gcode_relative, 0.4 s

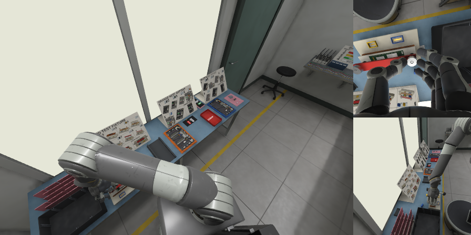R 328 500 113, 0 0 -100, -17 99 0, 24, tips 0 -25 176, 30 20 177, 0 22 178, -30 20 177. Base. Camera 14 134 1063, 62 -19 -76, -29 -96 0

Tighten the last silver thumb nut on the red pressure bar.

G91 G1 X0.4 Y-0.3 Z0.5 A-0.1 B0.0 C-0.5 S6.8
M100 (thumb) 0.0 4.3 -0.4
M100 (index) 0.0 -2.9 -0.2
M100 (middle) 0.0 -4.2 -0.7
M100 (ring) 0.0 -2.8 -0.2
